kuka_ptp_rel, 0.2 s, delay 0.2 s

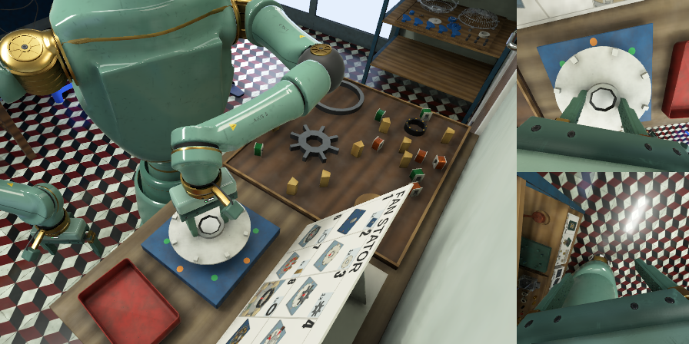R joints 75 83 -122 133 -158 63 -99, 247 -350 664, 0 0 -100, -50 -87 0, 110. L joints 107 3 -95 86 126 -103 115, 482 -50 894, 0 0 -100, 1 -100 0, 57. Torso joints 226. Base. Camera 863 -155 1491, -57 33 -75, 48 88 1

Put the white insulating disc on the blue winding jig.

L: PTP_REL {A1 -0.42, A2 0.08, A3 -0.15, A4 0.04, A5 -0.54, A6 0.29, A7 -0.15}
L: GRIP(46.7)
